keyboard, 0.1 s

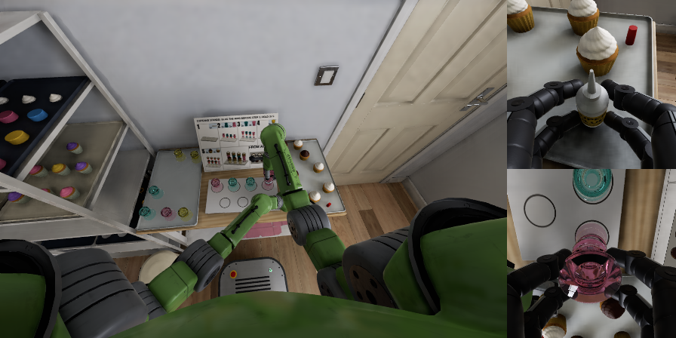R 76 684 423, 3 100 1, -9 0 100, 30, tips 19 -25 145, 18 21 146, -18 18 146, -18 -20 146. L 226 785 329, 78 55 29, 31 6 -95, 14, tips 18 15 146, 18 -15 145, -18 -18 146, -18 21 146. Base. Camera 824, 0 84 55, 100 0 0

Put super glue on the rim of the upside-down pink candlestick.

R> x15 L> f1 x1
